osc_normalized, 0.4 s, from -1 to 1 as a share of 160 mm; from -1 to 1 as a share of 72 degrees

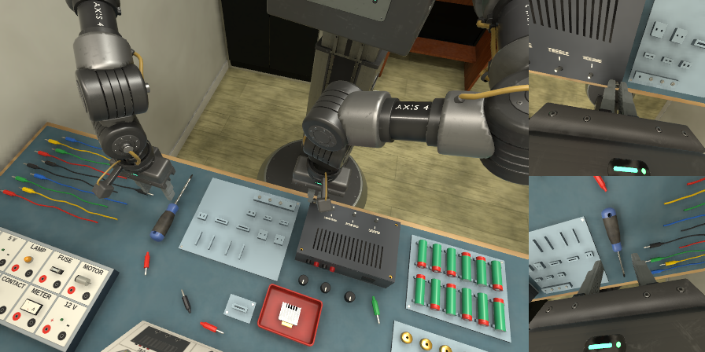R 614 -185 119, 0 0 -100, 20 -98 0, 51. L 436 129 85, 0 0 -100, 20 -98 0, 8. Base. Camera 777 200 719, -45 -28 -85, -50 86 -2

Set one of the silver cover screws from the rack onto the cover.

[0.000, 0.000, 0.000, 0.000, 0.000, 0.000, 0.08, -0.003, 0.004, -0.026, 0.000, 0.000, 0.000, 0.90, 0.000, 0.000, 0.000]
